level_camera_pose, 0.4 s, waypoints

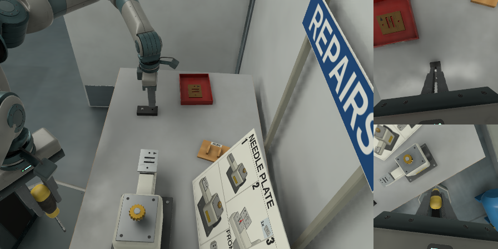R -260 578 286, 0 100 0, -65 0 -76, 29. L -96 815 822, 0 100 0, 2 0 -100, 8. Base. Camera 870, 3 75 66, 100 -4 0
R435645321500600500435500424029 L476704455500600500502500400008 B500500500

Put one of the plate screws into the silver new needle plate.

R435645321500600500435500424000 L477682423500600500497500400000
